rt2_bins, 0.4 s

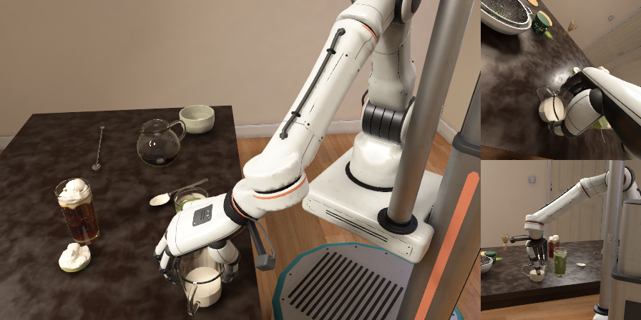R 161 578 64, 13 -16 -98, 79 61 0, 75, tips 21 18 177, 30 114 178, 6 114 178, -18 106 173, -39 109 155. Camera -242 927 671, 55 -64 -54, -76 -65 -1

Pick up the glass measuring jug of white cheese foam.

0 129 128 143 128 128 128 144 128 128 128 128 128 128 128 128 128 128 128 128 128 128 128
